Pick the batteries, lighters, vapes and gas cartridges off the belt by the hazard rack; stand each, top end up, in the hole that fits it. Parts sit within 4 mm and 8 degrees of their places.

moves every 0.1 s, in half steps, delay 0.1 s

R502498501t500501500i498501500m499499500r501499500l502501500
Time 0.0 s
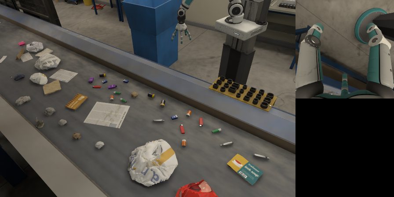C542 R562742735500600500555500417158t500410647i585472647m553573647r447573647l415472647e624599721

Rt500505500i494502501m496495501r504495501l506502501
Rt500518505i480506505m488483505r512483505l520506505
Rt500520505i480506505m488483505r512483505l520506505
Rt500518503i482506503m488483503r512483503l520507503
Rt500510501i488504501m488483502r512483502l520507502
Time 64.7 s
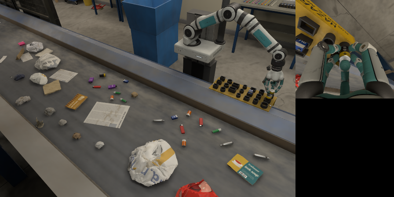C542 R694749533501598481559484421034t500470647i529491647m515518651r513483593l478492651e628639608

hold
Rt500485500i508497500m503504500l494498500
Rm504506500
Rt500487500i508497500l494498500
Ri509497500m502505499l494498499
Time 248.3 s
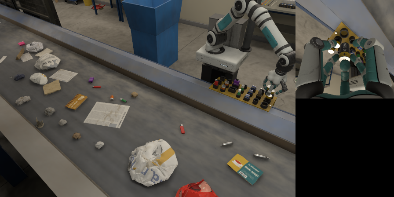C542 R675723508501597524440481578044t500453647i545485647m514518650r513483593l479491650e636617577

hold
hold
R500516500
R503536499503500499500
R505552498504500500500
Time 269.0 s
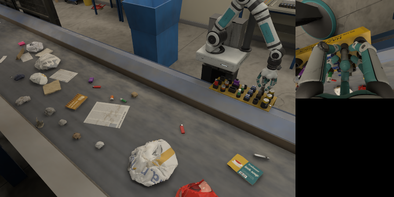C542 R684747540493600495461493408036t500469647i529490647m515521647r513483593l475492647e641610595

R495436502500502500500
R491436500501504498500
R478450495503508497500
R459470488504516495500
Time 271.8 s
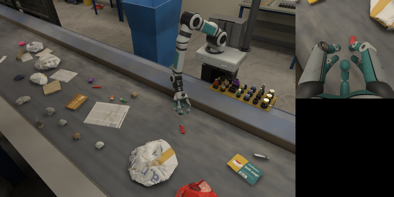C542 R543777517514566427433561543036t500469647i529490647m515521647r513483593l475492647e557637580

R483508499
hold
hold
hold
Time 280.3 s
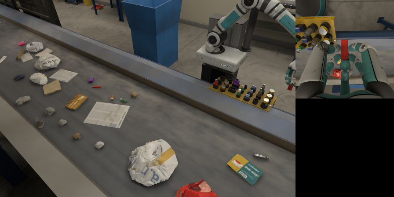C542 R707719513485597480494479403031t500469647i529490647m512514649r513483593l483493649e649615590

B500467499
B500458499
R497498503 B500451499
B500445499
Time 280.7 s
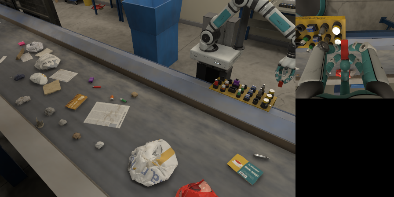C542 R695719523485597479494478403031t500469647i529490647m512514649r513483593l483493649e639615599

B500440499
B501435499
B501432499
B500431499
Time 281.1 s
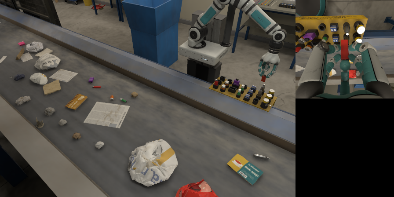C542 R674719540485597480493478403031t500469647i529490647m512514649r513483593l483493649e619615615

B500432499
B500433499
B500436499
B500440499
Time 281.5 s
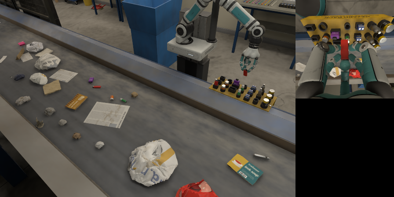C542 R653719556485597480493478403031t500469647i529490647m512514649r513483593l483493649e596615634

B500446499
B500452499
B500460499
B500468499
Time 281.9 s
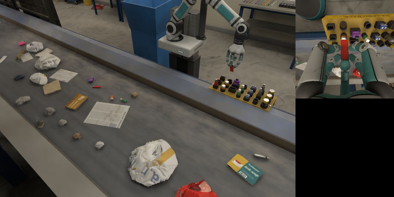C542 R635719572485597480493478403031t500469647i529490647m512514649r513483593l483493649e578615649

B500477500
B500487500
hold
hold
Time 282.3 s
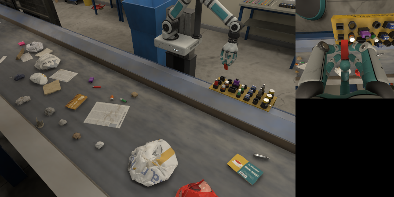C542 R626719579485597480493478403031t500469647i529490647m512514649r513483593l483493649e570615656

hold
hold
hold
hold
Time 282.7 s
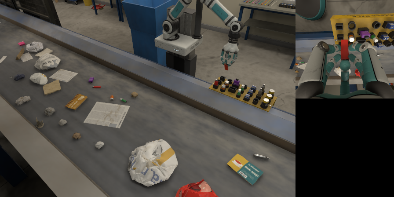C542 R627719578485597480493478403031t500469647i529490647m512514649r513483593l483493649e569615656

hold
hold
R493508501492500507500
R488518503483498514500
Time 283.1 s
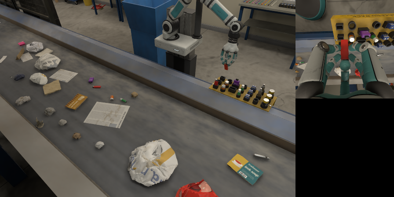C542 R626719578485597479493478403031t500469647i529490647m512514649r513483593l483493649e569615656

R484528506475498522500
R480534504471498524500
R480544504469498525500
R481550502470496524500
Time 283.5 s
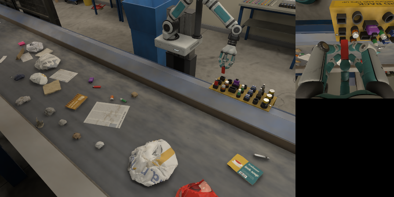C542 R623726578470587462499459409030t500469647i529490647m512514649r513483593l483493649e573616658

R486548502479498517500
R490542502487500509500
R493532501493500506500
R495520502
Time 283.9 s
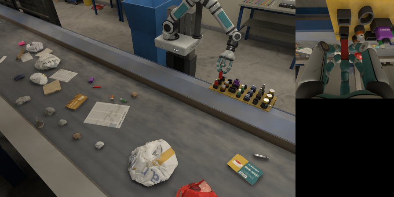C542 R620736578461577449506447415030t500469647i529490647m512514649r513483593l483493649e580621657

R497508501
hold
hold
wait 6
R496498500
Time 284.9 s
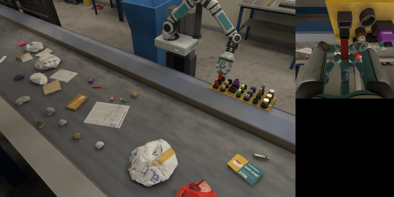C542 R620738578461577449506447415030t500469647i529490647m512514649r513483593l483493649e582623656

hold
hold
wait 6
R498502499501500498500
R498506499502500496500
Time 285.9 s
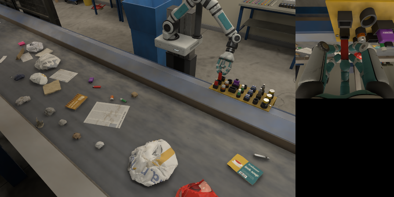C542 R620738578461577449506447415030t500469647i529490647m512514649r513483593l483493649e582622656

R498506499
R497506501
R497508501
R497512501
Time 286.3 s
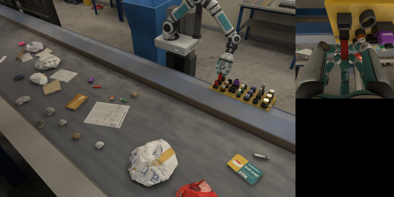C542 R620740578462578450505448415030t500469647i529490647m512514649r513483593l483493649e582623655

R497516501
R497520501
R499524502
R499524502
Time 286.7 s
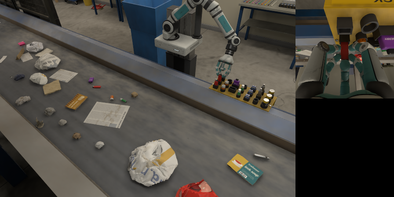C542 R620744578462578450505448415030t500469647i529490647m512514649r513483593l483493649e583625654

R497518501
R498508499
R497504501
R497500501
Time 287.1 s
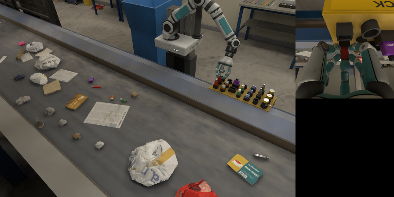C542 R620747578462578450505447415030t500469647i529490647m512514649r513483593l483493649e585627653

hold
hold
Rt500498500i502500500m504505500l494498500
hold
Rm504505500l494498500
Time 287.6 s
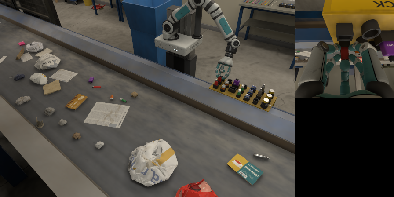C542 R620747578462578450505448415031t500469647i529490647m512514649r513483593l482493649e585627653

Rm504506500l493498500
Rm502505499l495499499
Rl497500499
Rm500502499l498501499
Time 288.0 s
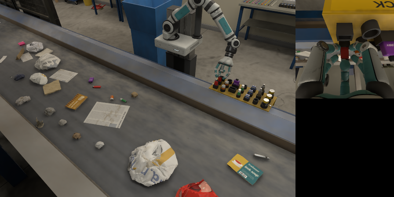C542 R620747578462578450505448415038t500468647i531490647m517522648r513483593l474491648e585627653

Rm500501499l499501499
hold
Rm500500499
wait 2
R497474501
R497448501
R493440501503500499500
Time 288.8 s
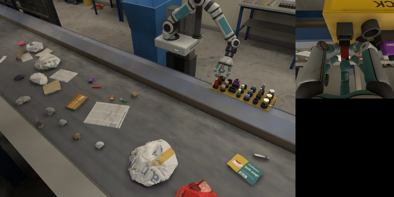C542 R620747578462578450505448415038t500468647i531490647m517522647r513483593l473492647e584626653

R483448499
R463458494503500497500
R439470490507500494500
R404482483513500491500
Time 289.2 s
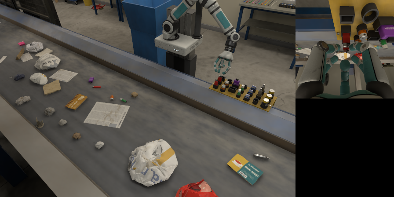C542 R616735577463579451505449414038t500468647i531490647m517523647r513483593l473492647e577619657

R378494478517500488500
R365506478518502484500
R364514480520502485500
R367520483520500485500
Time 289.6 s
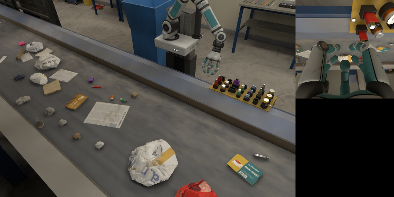C542 R596733574469586459501457410038t500468647i531490647m517523647r513483593l473492647e562612657

R369522484520500485500
R368524486518500484500
R367524488518500484500
R366524490519500487500
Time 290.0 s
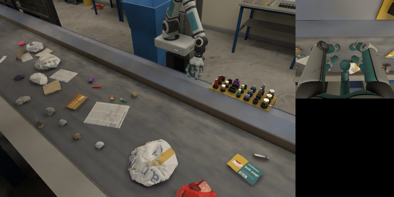C542 R564739570482595474496473404038t500468647i531490647m517523647r513483593l473492647e548609655

R368526491519498487500
R370526491519492487500
R369526493519486487500
R368524495518482489500
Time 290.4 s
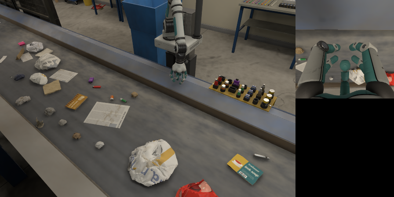C542 R539744568492599486495486401038t500468647i531490647m517523647r513483593l473492647e537611648

R367526497516478490500
R368526500514476493500
R369526502512476497500
R370526505511476496500
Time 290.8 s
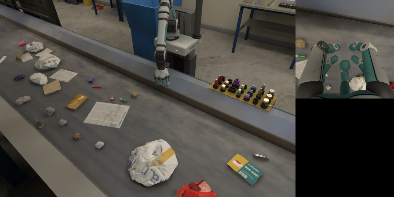C542 R507751567503600501511500401038t500468647i531490647m517523647r513483593l473492647e522618639

R370526507510476498500
R370526507510476498500
R370526507510476498500
R371526509509476500500
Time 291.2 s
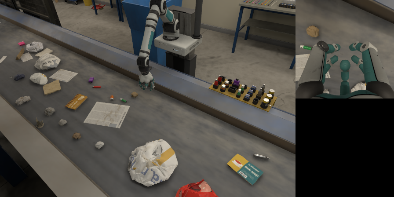C542 R479757568505599510528508404038t500468647i531490647m517523647r513483593l473492647e508628632

R372528512511476500500
R371528514511476500500
R371528514510476502500
R373526515510476502500
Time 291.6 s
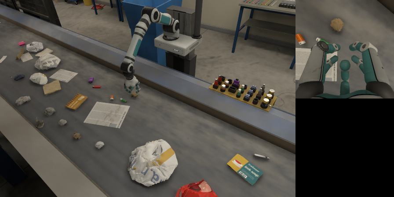C542 R454763570505598517543514411038t500468647i531490647m517523647r513483593l473492647e493642628

R374528517510476502500
R375530520510476502500
R379528520510478502500
R400524516507482503500
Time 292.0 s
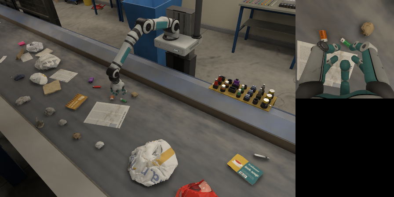C542 R426769573501597526558520421038t500468647i531490647m517523647r513483593l473492647e480662626

R425518514505488504500
R452512509503492503500
R471508506
R488502503
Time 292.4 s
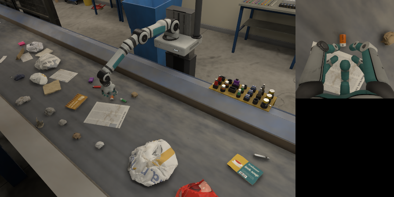C542 R405775577497595531567525430038t500468647i531490647m517523647r513483593l473492647e473681627

R497498501499498502500
hold
hold
hold
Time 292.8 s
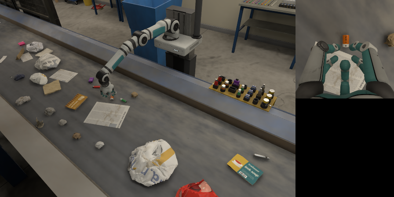C542 R403775577496595531568525431038t500468647i531490647m517523647r513483593l473492647e473683627

hold
R503498503
R505498504
hold
R503496503
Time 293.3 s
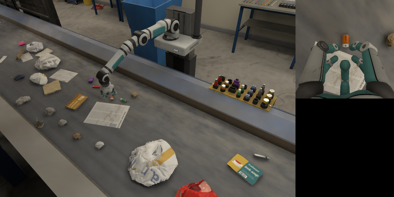C542 R403775577496595531568525431038t500468647i531490647m517523647r513483593l473492647e473682627

hold
hold
Rt500485500i511496500
hold
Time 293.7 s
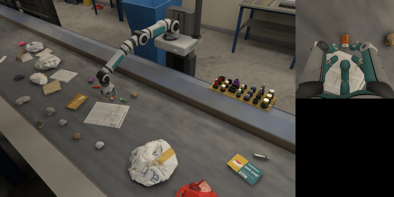C542 R403775577496595531568525431038t500468647i531490647m517523647r513483593l473492647e473682627

Ri511496500
hold
hold
hold
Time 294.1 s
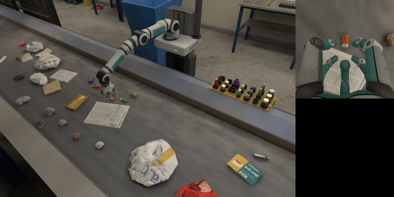C542 R403775577496595531568525431048t500453647i542486647m517523647r513483593l473492647e473682627

hold
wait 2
R501516518
R499536530500502500500
R499552537
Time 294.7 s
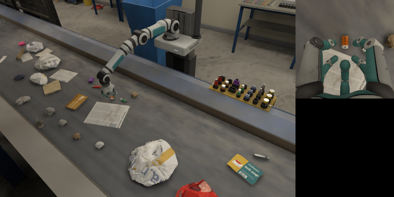C542 R403776578496595531568525431048t500453647i544486647m517523647r513483593l473492647e473681627

R498556534
R501550522
R500538509
R501524503
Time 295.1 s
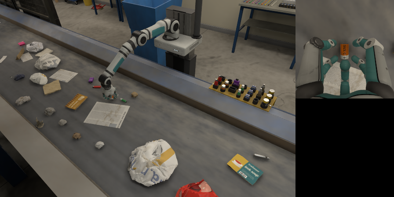C542 R403789584497595531567525430048t500453647i544486647m517523647r513483593l473492647e471683629

R501514503
R502504501
hold
hold
